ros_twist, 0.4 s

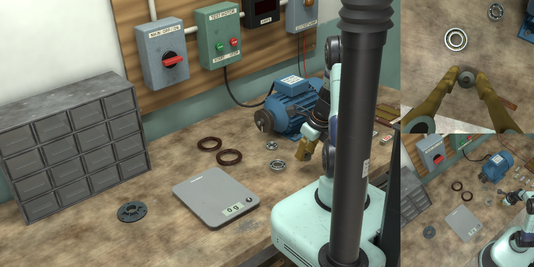R 310 -147 71, 35 4 -94, 12 -99 0, 30. Camera -406 611 758, 75 -43 -50, -55 -83 -11

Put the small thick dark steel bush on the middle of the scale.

twist: {linear: {x: 0.083, y: 0.212, z: 0.017}, angular: {x: 0.00, y: -0.01, z: 0.43}}
gripper: {position: 0.000}
